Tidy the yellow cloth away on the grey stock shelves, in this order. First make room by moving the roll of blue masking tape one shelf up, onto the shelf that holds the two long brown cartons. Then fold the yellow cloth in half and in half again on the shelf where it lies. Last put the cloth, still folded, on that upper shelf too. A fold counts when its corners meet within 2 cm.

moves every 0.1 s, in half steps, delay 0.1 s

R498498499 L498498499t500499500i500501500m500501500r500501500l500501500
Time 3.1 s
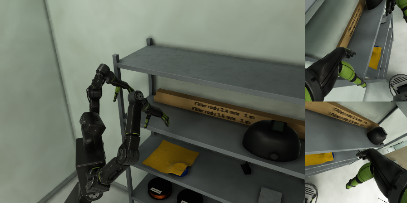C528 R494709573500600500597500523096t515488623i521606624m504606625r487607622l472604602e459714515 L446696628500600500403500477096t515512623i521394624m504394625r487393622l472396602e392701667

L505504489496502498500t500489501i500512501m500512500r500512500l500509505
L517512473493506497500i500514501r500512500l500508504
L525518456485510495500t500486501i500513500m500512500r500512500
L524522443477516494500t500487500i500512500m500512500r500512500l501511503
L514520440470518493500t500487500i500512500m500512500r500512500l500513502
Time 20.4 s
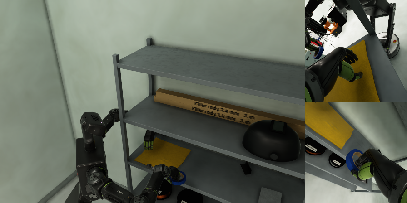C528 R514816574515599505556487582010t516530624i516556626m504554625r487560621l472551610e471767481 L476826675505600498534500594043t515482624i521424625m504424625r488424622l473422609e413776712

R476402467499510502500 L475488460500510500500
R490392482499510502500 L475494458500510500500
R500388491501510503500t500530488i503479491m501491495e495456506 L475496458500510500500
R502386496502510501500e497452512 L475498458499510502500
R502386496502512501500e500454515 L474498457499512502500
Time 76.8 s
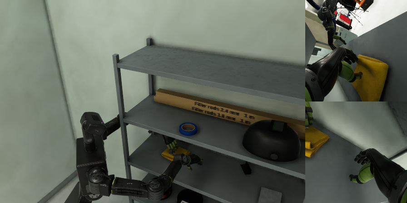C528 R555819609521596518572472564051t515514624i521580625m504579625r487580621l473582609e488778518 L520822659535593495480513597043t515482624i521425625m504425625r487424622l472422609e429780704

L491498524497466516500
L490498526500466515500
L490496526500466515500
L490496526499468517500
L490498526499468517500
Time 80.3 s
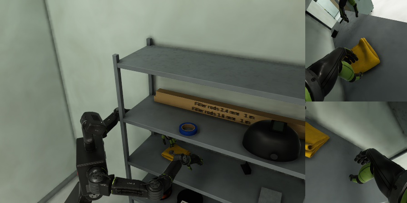C528 R555819609521596518572472564051t515514624i521580625m504579625r487580621l473582609e488778518 L514824675505600505424501565043t515482624i521425625m504425625r487424622l472422609e423771707

hold
hold
L497518497503500499500
L495536496
L497536497
L498528499
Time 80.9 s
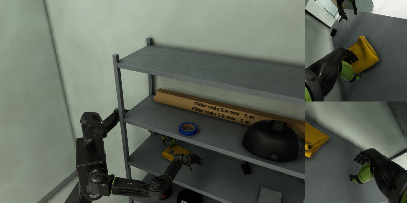C528 R555819609521596518572472564051t515514624i521580625m504579625r487580621l473582609e488778518 L514828675505600505424500565043t515482624i521425625m504425625r487424622l472422609e422772708

L498522499
L496520498
L497510497
L497504497
hold
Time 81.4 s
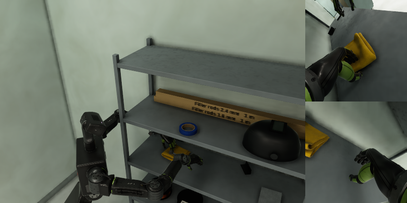C528 R555819609521596518572472564051t515514624i521580625m504579625r487580621l473582609e488778518 L514834675505600505424500565042t515482624i521425625m504425625r487424622l472422609e423775708

Li500499501
Lt500496501i500504501m500504501r500506500l500505500
Li500504500
Lt500495500i500506500m500505500r500506500l500505500
Lt500495500i500506500m500506500r500506500l500505500
Lt500495500i500505500m500505500r500506500l500505500
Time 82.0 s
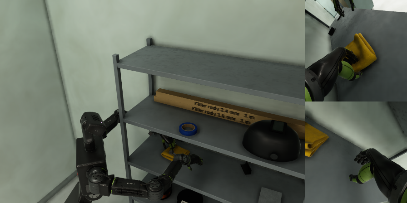C528 R555819609521596518572472563051t515514624i521580625m504579625r487580621l473582609e488778518 L514834675505600505424501565033t515478625i521430626m504430625r487431622l472427609e423775708

Lt500496500i500506500m500505500r500506500l500505500
Lt500495500i500506500m500505500r500506500l500505500
L497504501t500495500i500506500m500505500r500506500l500505500
L497506501t499495500i500507500m500505500r500506500l500505500
L496506498t499495500i500507500m500505500r500506499l500506500
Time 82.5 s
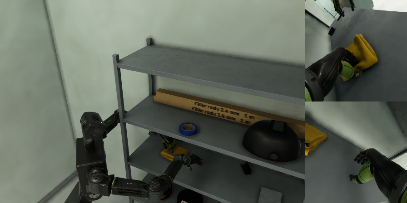C528 R555819609521596518572472563051t515514624i521580625m504579625r487580621l473582609e488778518 L514834675505600505424501565018t516471625i521438626m504438625r487440622l472436609e423775708

L496506498t500494499i500507499m500505500r500506499l500505500
Lt500494499i500508499m500505500r500506500l500506500
L496508500t500493499i500508499m500505500r500505500l500506500
Li500502499m500505500r500505500l501506500
Lt500498500m500506500r500505500l501506500
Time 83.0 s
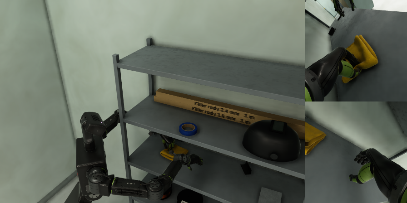C528 R555819608521596518572472563051t515514624i521580625m504579625r487580621l473582609e488778518 L515834675506600505424501565009t515468625i521444627m504444626r487448622l472445609e423775707

Lt500498499m500506499l500506500
Lt500495499i500502499m500502499r501501499l500503500
Lt501483495i500507498m500504498
Lt503471490i499513495m500506496
L496508500t504465485i499518493m501509495l500499500
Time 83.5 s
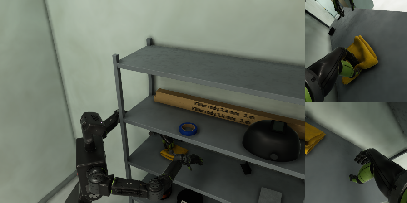C528 R555819609521596518572472563051t515514624i521580625m504579625r487580621l473582609e488778518 L515834675505600505424501565007t515467625i521445625m504446626r488451621l472450610e423775707

hold
Lt504467485r500501500
Lm500510495l500501500
hold
Li499518492r500502500
hold
Lm501511495
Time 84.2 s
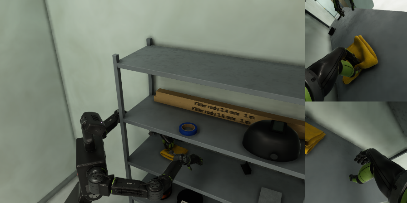C528 R555819609521596518572472564051t515514624i521580625m504579625r487580621l473582609e488778518 L515834675506600505424501565003t517465625i526447625m504446625r488452622l472451609e423775707

L495508497501500503500i492513494
Lt501466484
Li494515494
Li498517492
Li498518492
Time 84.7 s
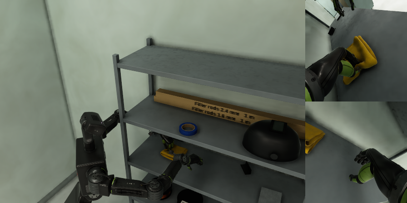C528 R555819608521596518572472563051t515514624i521580625m504579625r487580621l473582609e488778518 L514834675505600505424500565003t517464625i523446626m505448625r488453622l472451609e423775707

hold
hold
hold
R487494485 L483490508
R475490469501498498500 L467470514
R463482452 L454458518
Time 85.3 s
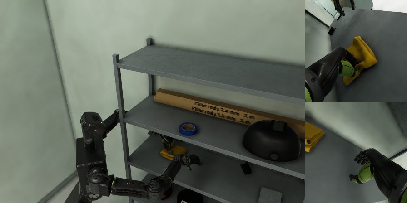C528 R554819607521596518572472564051t515514624i521580625m504579625r487580621l473582609e488778517 L512833676504600506424500565003t515464625i520445626m505448625r488453622l472451609e422775708

R452478442503498499500 L445456523498500499500
R447476438503496499500 L429464531493500497500
R450478437 L414472538491500496500
R450478437501496498500 L406476542489500495500
R448480436503496499500e464488430 L405476544489500495500
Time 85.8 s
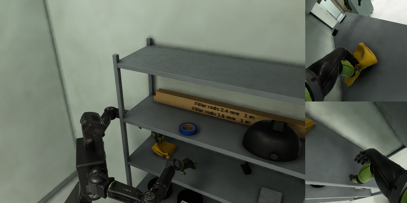C528 R541813591523595520570469565051t515514624i521580625m504579625r487580621l473582609e482777498 L494824685508600501424505565003t515464624i520445626m505448625r488453622l472451609e403773715

R449480435502496501500 L405474544489500495500
R450476435502496501500 L407472545487502494500
R451466438503496499500 L407470545488504492500
R453458443503494499500 L407468543488506492500
R457448454 L407466543489506491500
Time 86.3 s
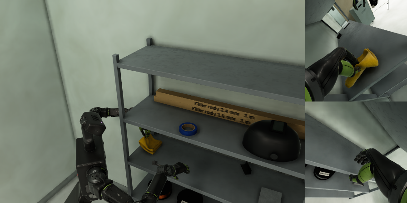C528 R528806575524594523567467567051t515514624i521580625m504579625r487580621l473582609e470774479 L469817697514598490426517565002t515463624i520445626m505448625r488453622l472451609e374775717

R461438465503496499500 L407462543489508491500
R466430478503494499500 L408454541488508488500e430510474
R471424487501494498500 L413444537488508488500e438514476
R477420494501494498500 L422430530486508487500e456516480
R479418497503494499500 L436416524486508487500
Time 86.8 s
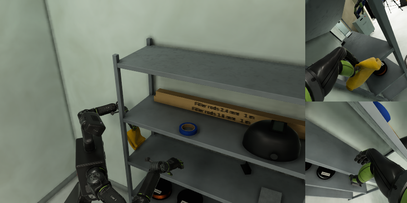C528 R518788568524593526563464569051t515514624i521580625m504579625r487580621l473582609e462770471 L445804708524595478433532567002t516463624i520444626m505447626r488453622l472451609e353777711

R479420502503496499500 L456406515486506487500
R479420502503496499500 L472400507484504486500
R482418501503496499500 L485394500484504486500
R482418501503496497500e505468513 L493392492486504487500
R481418502503496497500e503466512 L495394491486502487500
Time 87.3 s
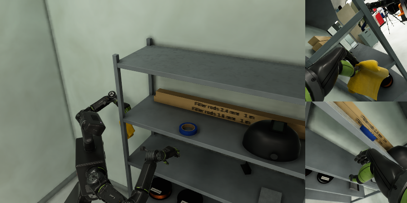C528 R513766569524592529559462571051t515514624i521580625m504579625r487580621l473582609e462763472 L436778710535587465442550565002t516462624i520444626m505447626r488453621l472451609e350778709

R479418502503494499500e505468513 L494396493485500489500
R481418502503494499500 L493394492484502488500
R485420504503496497500 L493394492484502486500
R490422513503496497500 L495396491486502487500t503470486
R492424523503496499500 L497398492486502487500
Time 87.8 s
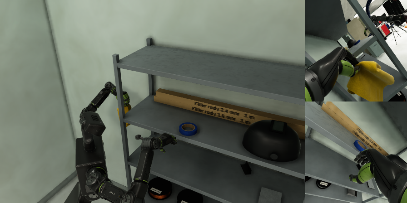C528 R508744571525591533556459572051t515514624i521580625m504579625r487580621l473582609e464754477 L435749708545576453450565557002t516461624i520443626m505447626r488453621l472451609e358776712

R493428534501496498500 L497396492484500486500
R496432542502496496500 L495396491484500486500i500521491
R498440543503496497500e512458545 L496392489486502487500
R498452539503496499500 L497390488486502487500
R498466528 L499390484486500487500e554458503
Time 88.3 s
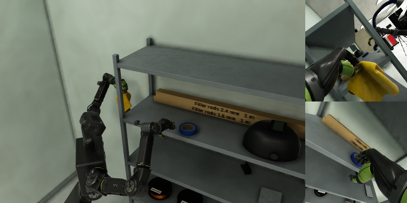C528 R507726582525590535552457574051t515514624i521580625m504579625r487580621l473582609e469743489 L434721707552564443459577549002t517461624i521443627m505446626r488453621l472451609e371770716

R499478517 L505396480486500487500e545454499
R497488505501500498500 L524410467490500489500m500512494
L548430454493498492500
L568458443t502471486
L580484436498498499500
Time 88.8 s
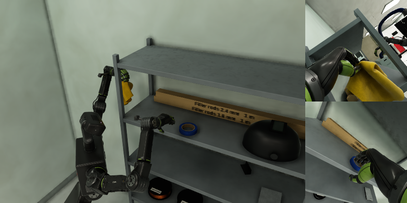C528 R507723586525590536551456574051t515514624i521580625m504579625r487580621l473582609e470739494 L442697698557553438466585541001t517460624i522443627m504446627r488453621l472451609e385758715

L584496433501496503500
L582498432501496503500
L580496431501496503500
L582496432501498503500
L584498433501498503500
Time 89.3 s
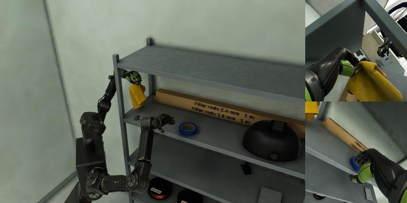C528 R507723586525590536551456574051t515514624i521580625m504579625r487580621l473582609e470739494 L465696681557556440462583541001t517460624i522443627m504446627r488453621l472451609e394755714

L585502429503496503500
L583502430503496503500
L582502432501496503500
L581500434501496503500
L580500436502496501500
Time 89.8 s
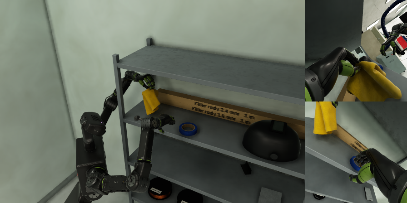C528 R507723586525590536551456574051t515514624i521580625m504579625r487580621l473582609e470739494 L488697663557559442458581541001t517460624i522443627m504446627r488453621l472451609e408750709

L580498436502496501500
L582500437503496503500
L579500437
L575500442501496503500
L558500456
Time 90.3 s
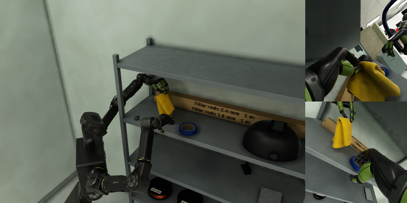C528 R508723586525590536551456574051t515514624i521580625m504579625r487580621l473582609e470739494 L511698646556562445455579542002t517461624i522443627m504446627r488453621l472451609e424743699

L535498472502498501500
L512498488
L499496497
hold
hold
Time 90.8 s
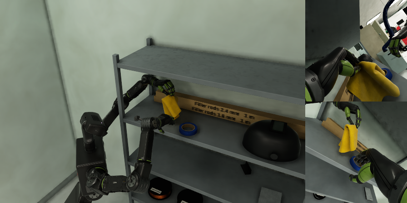C528 R507723586525590536551456574051t515514624i521580625m504579625r487580621l473582609e470739494 L518698641556563446453578542002t516461624i522443627m504446627r488453621l472451609e431740692

hold
hold
hold
hold
R497498501
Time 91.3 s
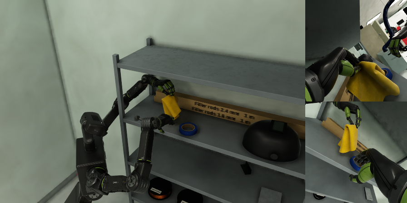C528 R508723586525590536551456574051t515514624i521580625m504579625r487580621l473582609e470739494 L518698641556563446453578542002t516461624i522443627m504446627r488453621l472451609e431740692

hold
hold
hold
hold
hold
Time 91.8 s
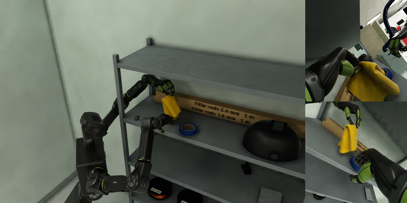C528 R508723586525590536551456574051t515514624i521580625m504579625r487580621l473582609e470739494 L518698641556563446453578542002t517461624i522443627m504446627r488453621l472451609e431740692

hold
hold
hold
hold
hold
hold
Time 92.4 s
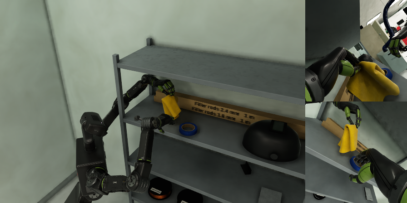C528 R508723586525590536551456574051t515514624i521580625m504579625r487580621l473582609e470739494 L518698641556563446453578542002t517461624i522443627m504446627r488453621l472451609e431740692

L479502517498500499500
L462506535
L450508547
L446510546502500501500
L445516543505500504500
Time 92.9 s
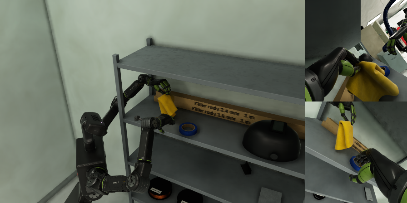C528 R508723586525590536551456574051t515514624i521580625m504579625r487580621l473582609e470739494 L511700649557562446453578541002t516461624i522443627m504446627r488453621l472451609e425743698

L446522537507500508500
L446526530511500509500
L446530526513500510500
L446534521514500513500
L449536520516500514500
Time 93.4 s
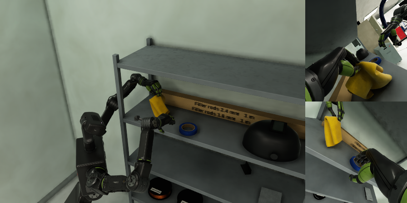C528 R508723586525590536551456574051t515514624i521580625m504579625r487580621l473582609e470739494 L496708658552571452448571548002t516461624i522443627m504446626r488453621l472451609e414747706

L449538520516500514500e465504515
L451540521516500514500e463504514
L451542521517500515500
L450542517519500515500
L451544515520500518500
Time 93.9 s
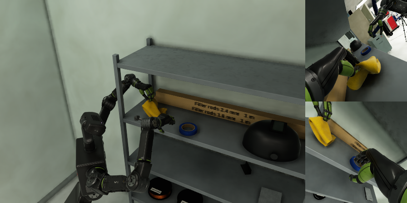C528 R507723586525590536551456574051t515514624i521580625m504579625r487580621l473582609e470739494 L483720665542583464439555557002t517461624i522444626m504447626r488453621l472451609e404750711

L454544514520500518500
L454546514519500515500
L456544515517500515500
L460534515512500512500t502469485
L464524512507500508500
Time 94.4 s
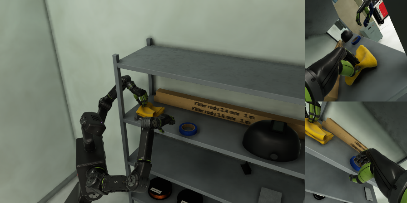C528 R507723586525590536551456574051t515514624i521580625m504579625r487580621l473582609e470739494 L470733670530593479433536564001t517462624i522444626m504447626r488453621l472451609e396753713

L468518512
L475512511
L487508505
L494502499
hold
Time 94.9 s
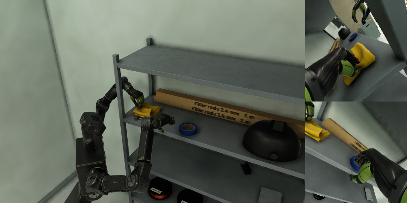C528 R507723586525590536551456574051t515514624i521580625m504579625r487580621l473582609e470739494 L464737674528594481432533565001t517462624i522444626m504447626r488453621l472451609e391756715

hold
hold
R508500521508498502500
R522502548518498504500
R533502572524496505500
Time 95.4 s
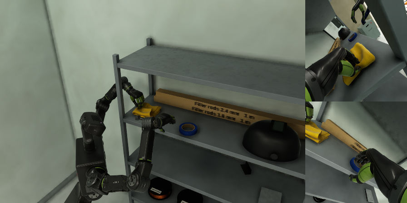C528 R509723590524589540551454573051t515514624i521580625m504579625r487580621l473582609e471739495 L464737673528594481432533565001t517462624i522444626m504447626r488453621l472451609e391756715

R539502588529496504500
R541506594531496505500
R541510592531496505500
R543514588529496504500
R545520584524496505500 L497496497
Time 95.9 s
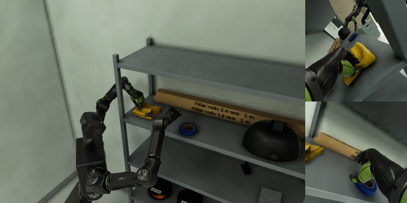C528 R520725615517577562551439561051t515514624i521580625m504579625r487580621l473582609e480744508 L465737674527594481432533565001t517462624i522444626m504447626r488453621l472451609e391756715

R544524582522496504500
R539524577521498503500
R530518560516498503500
R519508540511500501500
R510502518
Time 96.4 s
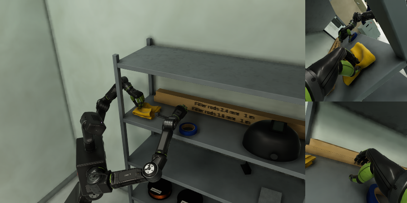C528 R531730636512565575552432551051t515514624i521580625m504579625r487580621l473582609e486752525 L465737674527594481432533565001t517462624i522444626m504447626r488453621l472451609e391756715

hold
hold
hold
hold
hold
R497496497
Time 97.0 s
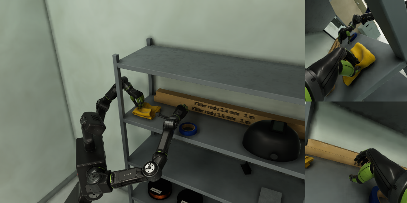C528 R532731637513564575552431550051t515514624i521580625m504579625r487580621l473582609e486753527 L464737674528594481432533565001t516462624i522444626m504447626r488453621l472451609e391756715

hold
R496496494
hold
hold
hold
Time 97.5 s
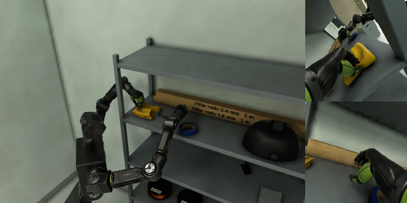C528 R532730637513564575552431550051t515514624i521580625m504579625r487580621l473582609e486753527 L464737674527594481432533565001t516462624i522444626m504447626r488453621l472451609e391756715

L499490497502500501500t502473488i498516493m501507496r499497501l499498500
L500480500504500502500t500492496i499501498m500495499r499489501l498489501
L503460503508500502500t499514500i500486500m500483500r498471502l499477501
L508446506514498502500t499523501i500484500m500479500r499473500l501474500
L525446503520496505500t499525501i500482499m500483499r501482499
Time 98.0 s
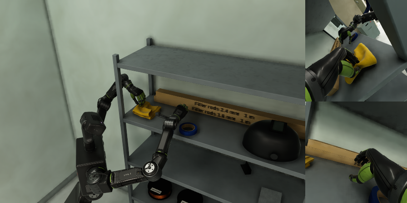C528 R532730637513564575552431550051t515514624i521580625m504579625r487580621l473582609e486753527 L465732675526595485431530566016t516467624i521436626m504436626r486434624l470435611e394753714

L544458500525496507500t499514500m500489499r502493498l501490499
L561474497532496508500t500504500i500495500m500496500l501496499
R499498497 L571486495535496510500t500499500i500499500
L575490495537494510500
L575492495536494508500
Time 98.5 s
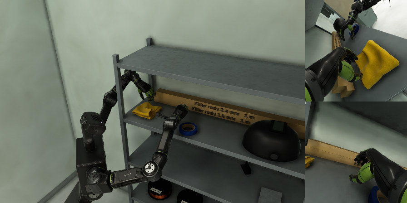C528 R532730637513564575552431550051t515514624i521580625m504579625r487580621l473582609e486753527 L480724676519598511428506569047t515485625i521422625m504423625r488422621l473420609e409737703

L573494494536494508500
L571496493534496507500
L563504487526498505500
L554514483516498503500
L541520483509498500500
